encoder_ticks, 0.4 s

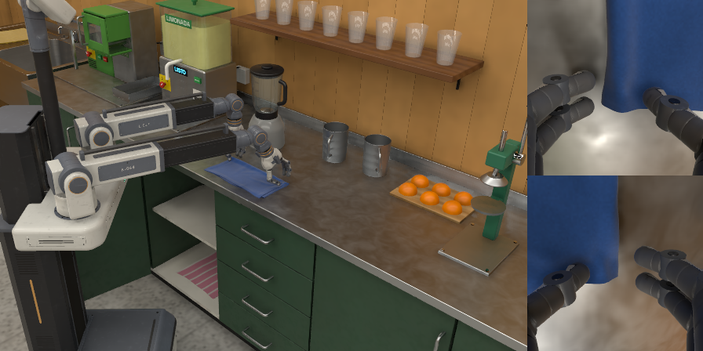R joints -28 89 264 0 -60 -17, 757 210 935, 42 23 -88, 61 65 46, 35, tips 0 -29 145, 12 23 147, -12 24 147. L joints 25 91 146 0 -91 19, 562 413 930, 0 -1 -100, -71 -70 0, 37, tips 0 31 145, 12 -23 146, -12 -24 146. Torso joints 655. Camera 628 -1809 2073, 2 87 -49, 100 -2 1
1728,3058,264,2053,1367,1858,35,0,-29,145,12,23,147,-12,24,147,2338,3084,146,2051,1011,2266,37,0,31,145,12,-23,146,-12,-24,146,655

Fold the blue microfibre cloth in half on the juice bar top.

1731,3103,254,2078,1324,1811,53,0,-37,145,12,33,146,-12,33,147,2347,3149,134,2051,947,2257,51,0,35,145,12,-33,146,-12,-34,146,655
